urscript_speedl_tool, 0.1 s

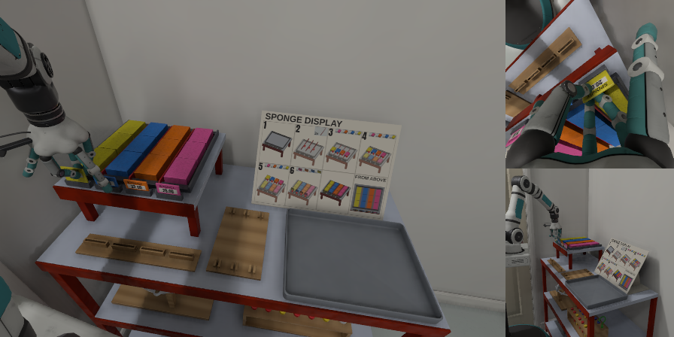R -398 390 453, -6 99 11, 14 -10 98, 1, tips 0 -7 145, 97 -31 142, 6 8 147, -6 8 148, -89 -29 145. Base. Camera 596, 3 62 78, 100 -5 0

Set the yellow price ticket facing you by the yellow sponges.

speedl(in_tool([0.000, 0.000, 0.000, 0.00, 0.00, 0.00]), a=5)
rq_move(255)
set_thumb([0.000, 0.000, 0.000])
set_index([0.000, 0.000, 0.000])
set_middle([0.000, 0.000, 0.000])
set_ring([0.000, 0.000, 0.000])
set_little([0.000, 0.000, 0.000])
set_base([0.000, 0.000, 0.00])
